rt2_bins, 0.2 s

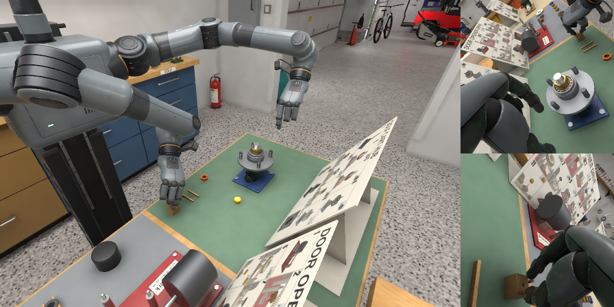R 405 60 42, 2 -42 -91, 87 -43 22, 3, tips 16 30 124, 24 55 125, 6 44 75, -13 41 67. L 540 460 193, 0 0 -100, -26 97 0, 29, tips 17 -15 123, 26 -77 125, 6 -44 75, -13 -40 66. Camera 843 -201 554, -52 64 -57, 78 63 0

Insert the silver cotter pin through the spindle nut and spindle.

0 128 128 128 128 128 128 255 129 132 128 128 126 127 128 128 128 128 128 128 128 128 128 128 128 128 178 128 128 128 128 128 128 128 128 128 128 128 128
